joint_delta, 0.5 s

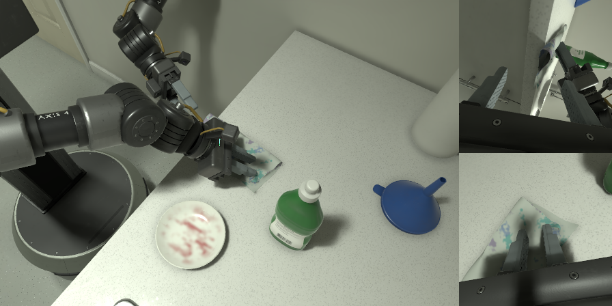R joints 88 -18 -112 55 -35 -20 -53, 666 215 17, 60 42 -69, 58 -82 0, 22. L joints 43 59 -107 136 66 -40 -62, 474 256 10, 91 -26 -31, 30 -8 95, 77. Torso joints 738. Camera 824 -94 651, -29 42 -86, 82 57 1

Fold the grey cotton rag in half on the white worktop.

R501506499501503504496509 L501500500499499500501500
